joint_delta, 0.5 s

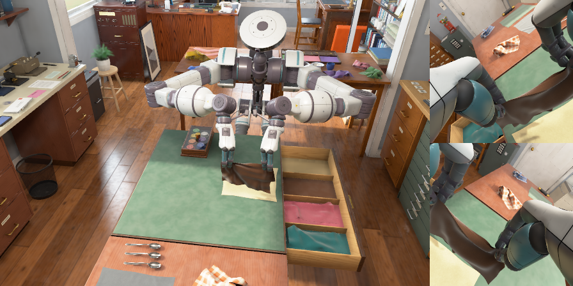R joints 121 42 -77 105 58 -79 56, 820 -100 982, 3 -1 -100, 99 11 3, 0, tips 21 52 152, 28 70 154, 7 66 153. L joints 125 38 -82 104 58 -78 61, 822 63 987, 4 0 -100, -99 10 -4, 0, tips 17 -55 150, 26 -69 154, 4 -69 154. Torso joints 326. Base. Camera 1984 13 1849, -83 -12 -55, -14 99 0

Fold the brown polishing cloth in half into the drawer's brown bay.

R502464494555483452577500t505533484i501476489m500491495 L495585507584512498499500t509471486i504524489m502512495 B500500500
